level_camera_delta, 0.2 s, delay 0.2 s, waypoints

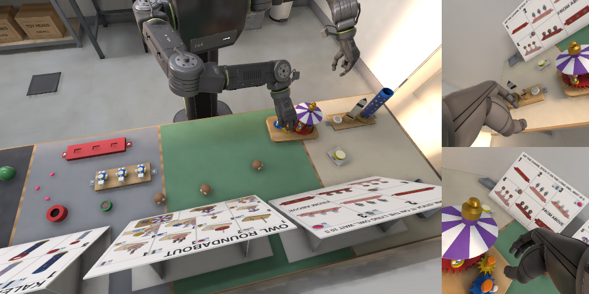R 259 635 468, 13 99 5, 36 0 -93, 22, tips 13 22 104, 20 57 105, 5 57 106, -8 34 56, -18 33 49. L 469 555 662, 0 100 0, -59 0 81, 13, tips 13 -21 104, 13 -57 105, 6 -36 62, -8 -33 56, -18 -32 50. Base. Camera 726, 2 87 50, 100 -3 0

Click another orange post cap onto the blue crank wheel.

R438472464500500499524t500487500i500514500m500514500r500500500l500500500 L500500500500500500501t500500500i500500500m499500500r500500499l500500500 B500499500
